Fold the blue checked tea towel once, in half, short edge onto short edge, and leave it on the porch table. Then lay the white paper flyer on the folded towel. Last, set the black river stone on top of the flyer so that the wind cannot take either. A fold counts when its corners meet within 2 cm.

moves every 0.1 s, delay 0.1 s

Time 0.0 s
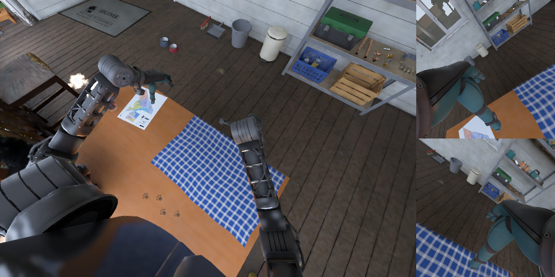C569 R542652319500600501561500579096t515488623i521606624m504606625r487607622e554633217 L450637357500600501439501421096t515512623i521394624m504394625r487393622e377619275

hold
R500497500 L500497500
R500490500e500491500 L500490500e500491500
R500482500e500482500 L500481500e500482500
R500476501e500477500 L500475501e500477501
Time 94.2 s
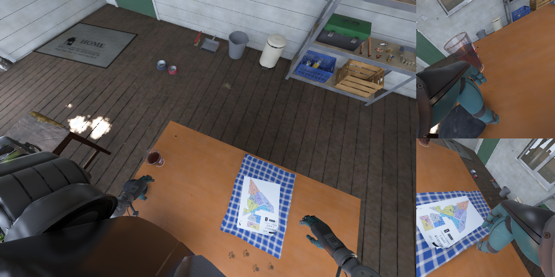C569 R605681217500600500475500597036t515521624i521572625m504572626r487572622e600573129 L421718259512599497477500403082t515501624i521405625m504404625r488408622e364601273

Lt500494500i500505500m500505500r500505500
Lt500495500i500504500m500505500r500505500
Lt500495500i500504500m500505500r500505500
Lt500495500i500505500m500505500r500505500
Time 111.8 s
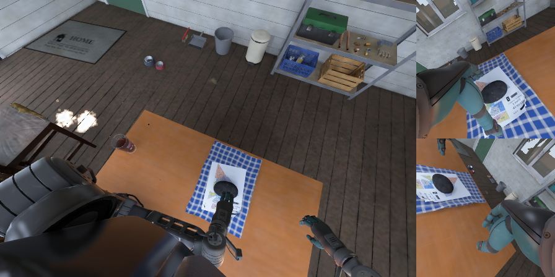C569 R604681217500600500475500597036t515521624i521572625m504572626r487572622e600573129 L523683235511599497470500404096t516520619i521386619m504386621r487385617e422647238

hold
hold
hold
hold
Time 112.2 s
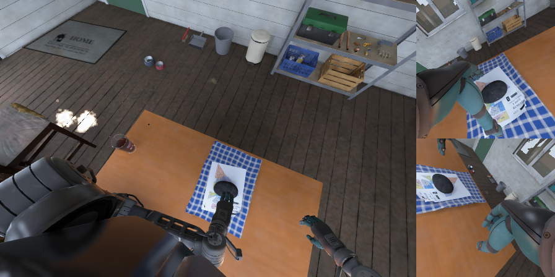C569 R605681217500600500475500597036t515521624i521572625m504572626r487572622e600573129 L523683235511599496470500404096t516520619i521386619m504386621r487385617e422647238

hold
hold
hold
hold
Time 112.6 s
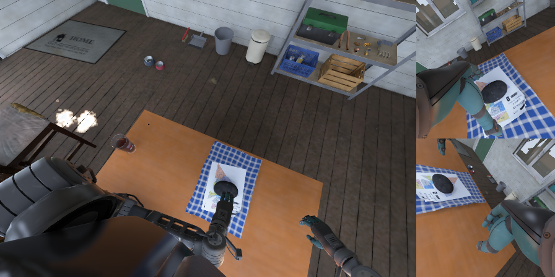C569 R605681217500600500475500597036t515521624i521572625m504572626r487572622e600573129 L523683235511599496470500404096t516520619i521386619m504386621r487385617e422647238

done
